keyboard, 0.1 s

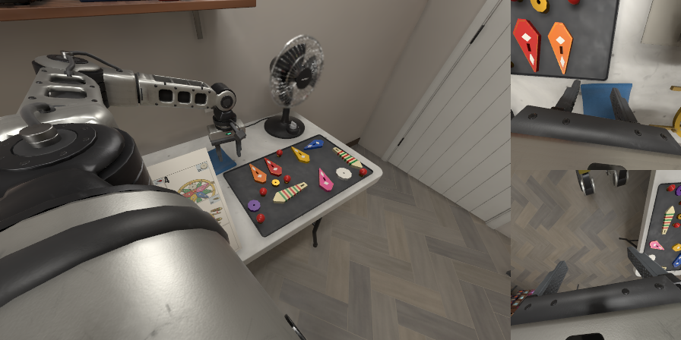R 338 131 56, 0 100 0, -66 0 75, 110. L -91 426 486, 0 100 0, -93 0 -38, 56. Base. Head 49 46. Camera 1270, 0 72 70, 100 0 0

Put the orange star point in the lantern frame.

L> d18 f3 s2 q2
